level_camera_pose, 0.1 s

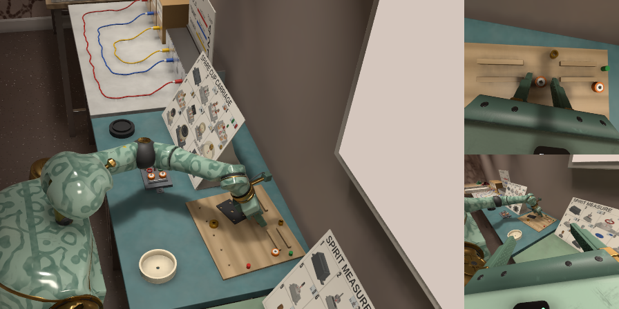R -54 1021 658, 40 22 89, 91 -24 -35, 110. L 199 1316 1247, 49 87 9, 20 -1 -98, 38. Base. Camera 1347, 5 65 76, 100 -8 0
R486755415540522589591476465110 L550829562549587509520499402038 B500500500

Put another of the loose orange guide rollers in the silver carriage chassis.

L550830562549587510520499402038
